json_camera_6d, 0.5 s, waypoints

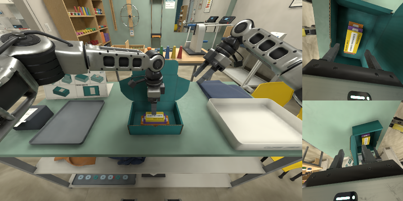R 224 -110 479, -52 66 55, 0 65 -76, 55. L 12 24 479, 2 76 65, -1 -65 76, 78. Base. Head 0 40. Camera 449, 0 -77 -64
{"right": {"position": [0.224, -0.110, 0.479], "rotation": [0.856, 0.392, 0.336, 0.004, 0.646, -0.763], "gripper": 0.055}, "left": {"position": [0.012, 0.024, 0.479], "rotation": [-1.000, 0.018, 0.009, -0.005, -0.645, 0.764], "gripper": 0.078}, "base": [0.000, 0.000, 0.000], "head": [0.000, 0.699]}

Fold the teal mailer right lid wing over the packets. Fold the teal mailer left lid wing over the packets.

{"right": {"position": [0.224, -0.111, 0.479], "rotation": [0.857, 0.392, 0.336, 0.004, 0.646, -0.763], "gripper": 0.055}, "left": {"position": [-0.152, -0.033, 0.432], "rotation": [-0.924, 0.296, 0.242, -0.008, -0.647, 0.763], "gripper": 0.078}, "base": [0.000, 0.000, 0.000], "head": [-0.001, 0.699]}
